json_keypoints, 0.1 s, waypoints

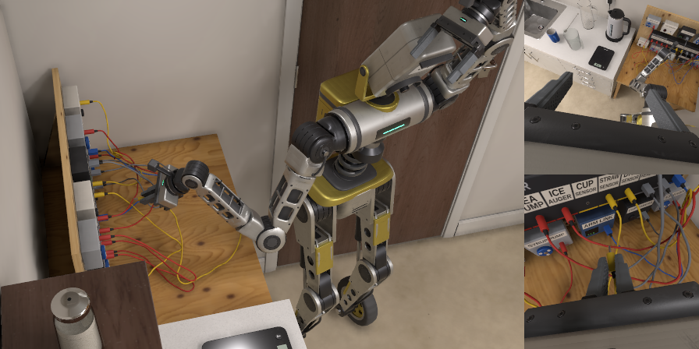R -166 -617 175, -55 -47 -69, -79 55 26, 12. L 274 -103 735, 4 -75 -67, -99 6 -12, 110. Base. Camera 1101 -1117 1646, -57 40 -71, 54 84 5
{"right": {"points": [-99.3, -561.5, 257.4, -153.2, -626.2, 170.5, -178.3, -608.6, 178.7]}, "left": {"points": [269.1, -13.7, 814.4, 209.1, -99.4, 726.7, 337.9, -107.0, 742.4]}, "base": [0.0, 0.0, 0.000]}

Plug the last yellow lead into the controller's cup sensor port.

{"right": {"points": [-151.8, -612.7, 242.7, -194.6, -688.0, 159.1, -212.6, -682.0, 165.3]}, "left": {"points": [269.3, -12.7, 813.4, 208.5, -99.4, 727.3, 337.5, -107.0, 742.2]}, "base": [0.1, 0.0, 0.000]}
